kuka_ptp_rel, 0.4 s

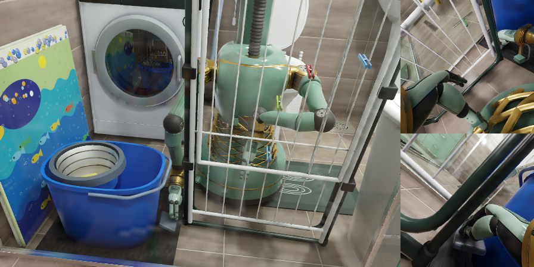R joints 56 20 11 78 -20 80 -1, 352 -234 62, 41 5 -91, 91 -10 40, 0, tips 11 46 99, 17 35 102, 4 34 98. L joints 77 13 67 133 46 85 -56, 222 0 230, -35 -6 -93, -94 8 34, 81, tips 13 10 103, 18 -89 104, 3 -89 105. Torso joints 92. Camera 1219 -108 895, -88 -5 -48, -9 99 5

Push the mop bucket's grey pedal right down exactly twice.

R: PTP_REL {A1 -1.64, A2 -0.53, A3 0.29, A4 -2.76, A5 0.18, A6 -0.99, A7 0.56}
